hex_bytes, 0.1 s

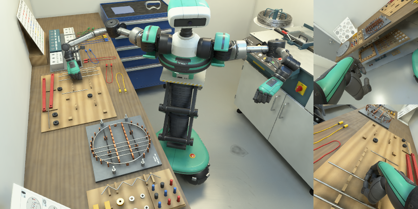R -496 953 1461, 13 96 25, 33 20 -92, 0, tips 18 37 105, 19 52 108, 7 44 70, -10 40 62, -21 39 56. L 516 771 987, -1 100 -1, 86 1 50, 5, tips 18 -32 106, 18 -61 108, 6 -44 74, -10 -41 66, -22 -39 59. Base. Camera 965, 1 63 78, 100 -1 0

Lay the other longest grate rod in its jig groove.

8037F97F8800800800FF48008008008008008008018017EA8017FE7F0800800800800800800800800800F13800800800800800800800800800800800800800800800800800800
